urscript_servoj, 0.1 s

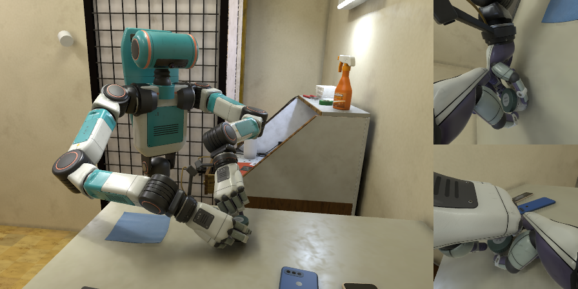R joints 54 40 -47 76 -88 43 -155, 668 -131 22, -4 79 -62, 100 5 0, 40, tips 16 16 122, 24 71 123, 6 71 123, -8 29 64, -17 31 57. L joints 84 4 -83 71 43 -62 12, 661 -129 47, 38 28 -88, -60 80 0, 30, tips 16 -13 122, 14 -83 123, 7 -32 73, -8 -28 67, -17 -31 57. Torso joints 379. Camera 1151 -595 426, -75 60 -27, 62 78 2
servoj([0.9490, 0.6905, -0.8198, 1.3234, -1.5390, 0.7538, -2.7094]) # right
rq_move(146) # right
set_thumb([0.016, 0.016, 0.122]) # right
set_index([0.024, 0.071, 0.123]) # right
set_middle([0.006, 0.071, 0.123]) # right
set_ring([-0.008, 0.029, 0.064]) # right
set_little([-0.017, 0.031, 0.057]) # right
servoj([1.4580, 0.0631, -1.4461, 1.2368, 0.7529, -1.0801, 0.2110]) # left
rq_move(174) # left
set_thumb([0.016, -0.013, 0.122]) # left
set_index([0.014, -0.083, 0.123]) # left
set_middle([0.007, -0.032, 0.073]) # left
set_ring([-0.008, -0.028, 0.067]) # left
set_little([-0.017, -0.031, 0.057]) # left
set_torso([0.379])

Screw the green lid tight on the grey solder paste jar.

servoj([0.9492, 0.6909, -0.8204, 1.3243, -1.5401, 0.7532, -2.7077]) # right
rq_move(187) # right
set_thumb([0.019, 0.049, 0.112]) # right
set_index([0.022, 0.055, 0.119]) # right
set_middle([0.006, 0.058, 0.118]) # right
set_ring([-0.008, 0.029, 0.063]) # right
set_little([-0.017, 0.031, 0.058]) # right
servoj([1.4585, 0.0620, -1.4469, 1.2364, 0.7541, -1.0812, 0.2084]) # left
rq_move(171) # left
set_thumb([0.015, -0.013, 0.122]) # left
set_index([0.015, -0.084, 0.123]) # left
set_middle([0.007, -0.034, 0.083]) # left
set_ring([-0.008, -0.030, 0.075]) # left
set_little([-0.018, -0.032, 0.065]) # left
